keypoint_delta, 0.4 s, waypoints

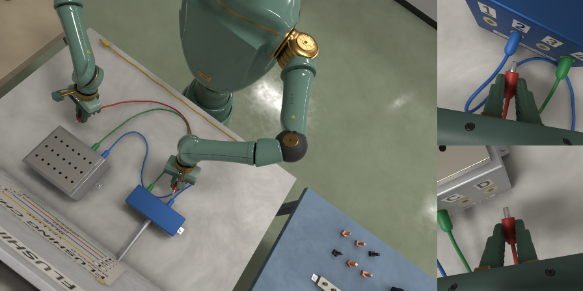R -303 971 404, -27 92 -29, -71 1 70, 15. L 45 971 170, -14 92 -37, -92 2 38, 15. Base. Camera 1921, 19 93 31, 98 -20 0

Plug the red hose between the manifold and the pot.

R487528482505499500522499473 L475528486496500508464501512 B500500500
